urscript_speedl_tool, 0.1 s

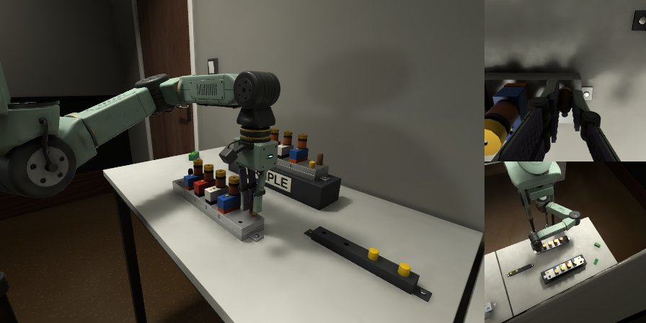R 29 260 484, 0 100 0, 65 0 -76, 13. Base. Camera 1175, 0 32 95, 100 -1 0

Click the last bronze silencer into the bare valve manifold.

speedl(in_tool([0.000, 0.000, 0.039, 0.00, 0.00, 0.00]), a=5)
rq_move(241)
set_base([0.000, 0.000, 0.00])
